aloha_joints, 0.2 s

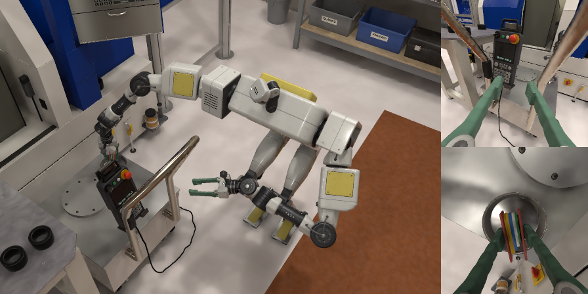R joints -43 113 18 57 -26 32 56, 454 -821 468, 0 0 -100, 68 -73 0, 35. L joints 89 20 -77 122 -6 -38 48, 531 -172 762, 42 -88 -22, -91 -40 -10, 48. Torso joints 160. Camera 1439 598 2269, -57 -39 -73, -57 82 0
[1.555, 0.357, -1.350, 2.125, -0.113, -0.666, 0.831, 0.39, -0.752, 1.972, 0.316, 0.991, -0.448, 0.560, 0.985, 0.28, 0.160]

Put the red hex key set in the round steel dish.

[1.554, 0.358, -1.350, 2.125, -0.112, -0.665, 0.831, 0.39, -0.775, 1.978, 0.327, 0.982, -0.437, 0.561, 0.995, 0.00, 0.160]
